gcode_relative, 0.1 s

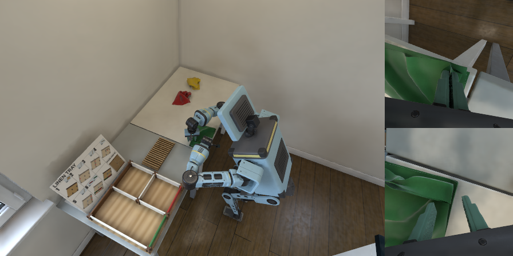R 542 44 866, 0 -7 -100, 84 54 -3, 44. L 412 37 836, 9 -41 -91, -1 91 -41, 3. Base. Camera 143 949 2191, 26 -59 -77, -89 -45 4

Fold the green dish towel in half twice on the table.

T1 G91 G1 X0.2 Y0.9 Z-0.4 A0.2 B0.0 C4.1 S44.0
T2 G91 G1 X0.0 Y0.0 Z0.0 A0.0 B0.0 C0.0 S0.0
